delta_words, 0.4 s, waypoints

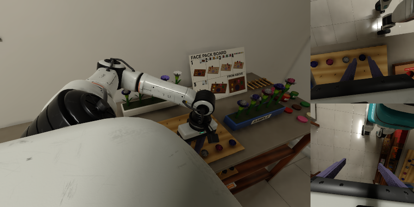R 305 230 -149, 0 100 0, -36 0 93, 128. L 144 538 348, 0 100 0, -93 0 -36, 43. Base. Head 69 39. Camera 602, 0 63 78, 100 0 0

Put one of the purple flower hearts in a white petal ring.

L down 35 away 1 B500500500
